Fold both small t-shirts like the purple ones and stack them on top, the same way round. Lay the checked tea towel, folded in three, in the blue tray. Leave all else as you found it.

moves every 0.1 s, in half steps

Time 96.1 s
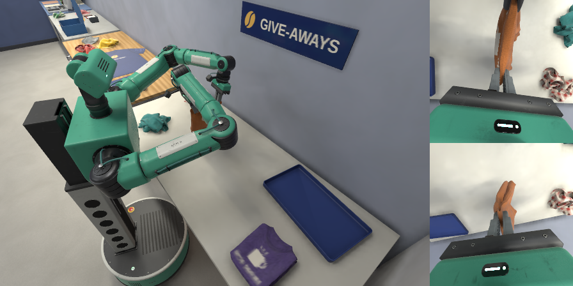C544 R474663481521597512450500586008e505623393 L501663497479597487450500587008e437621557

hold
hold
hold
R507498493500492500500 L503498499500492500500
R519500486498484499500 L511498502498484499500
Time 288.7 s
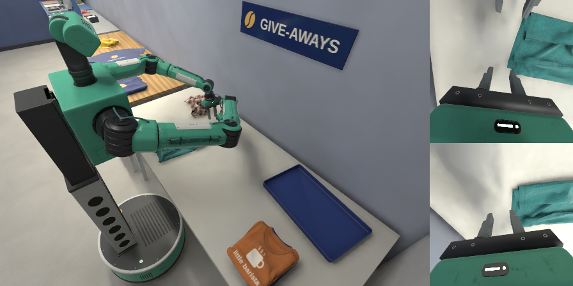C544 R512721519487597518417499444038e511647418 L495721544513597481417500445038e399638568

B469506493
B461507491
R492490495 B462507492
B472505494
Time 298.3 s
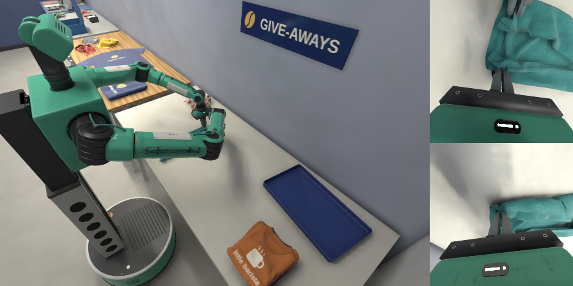C544 R496731506488598519416500446006e492652406 L481731533513597481415500447004e387644558

R479424489501502498500 L472428484502500497500e478456526
R471428482503502495500 L469434482503498495500e474460526
R465432477504502493500 L462440478503498495500
R458438473504502493500 L454442475504498493500
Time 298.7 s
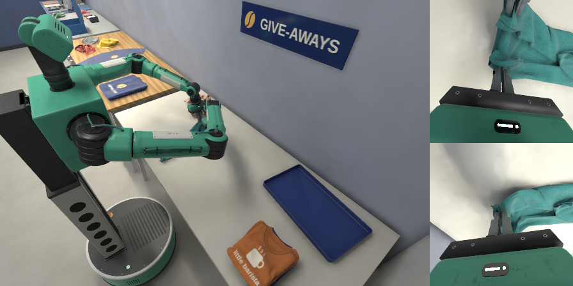C544 R491716503492597521415505448006e497644400 L474716529516597483416505446004e380634565

R449446472504502493500 L448446474504498493500
R445452472505502492500 L445452472504498493500
R444464469505502492500 L444460469505498492500
R443470466505502492500 L440468464505498492500e463478517
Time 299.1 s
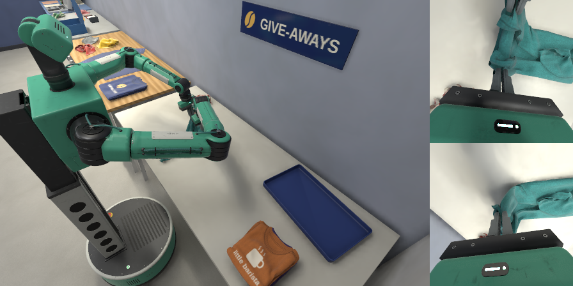C544 R479705497499597525415512449006e499639393 L463706523523597487417512445004e370628571

R440476464505502492500 L440474460505498492500e467476515
R441480462505502492500 L440480457505498492500
R439490461505502492500 L440486457505496492500
R438496463505502492500 L440494460505496492500
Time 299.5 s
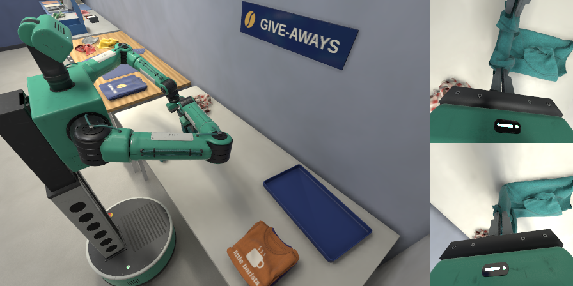C544 R467701489506595530415520452005e500637388 L450701514530595492420520444004e362624574

R439502461505502492500e498502499 L439502461505498492500
R439508461505502492500 L437508462505498492500
R438516460505502492500 L437514462505498492500
R438524460505504492495 L441520462506498490500
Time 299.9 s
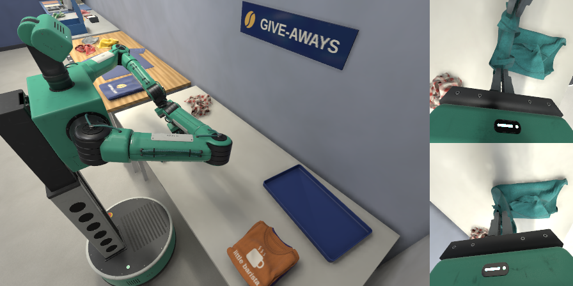C544 R453703481512593533416528454005e500640388 L436703507536593496422528443004e357627575

R442532461505504492500 L443528466508498491500
R445540463504502490500 L447536471508496491500e492540497
R451544469505502489500 L452546474506496490500e492548495
R457550475508502488500 L457554475506498490500e494556491
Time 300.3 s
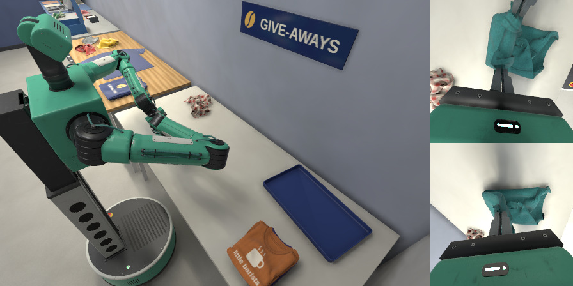C544 R442712474520591537417536457003e497649391 L425711500543590502426536443004e354636575

R466560478508504488500 L465560480508498488500e492560490
R475564484506504490500 L475560487508496488500
R484556492505502492500 L485552490505496492500
R490542496504502493500 L491540492504498493500
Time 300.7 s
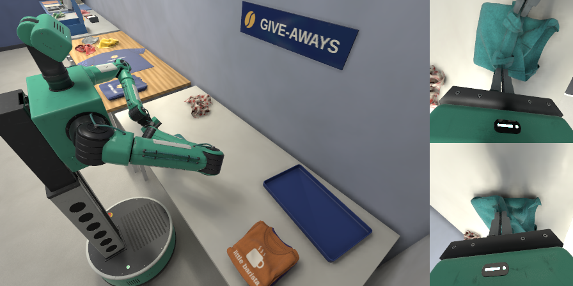C544 R436725471528587541419544461003e493660392 L419724497549587507430544444004e353649572

R495522497 L496522495
R498506496501500498500
hold
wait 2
L498500499
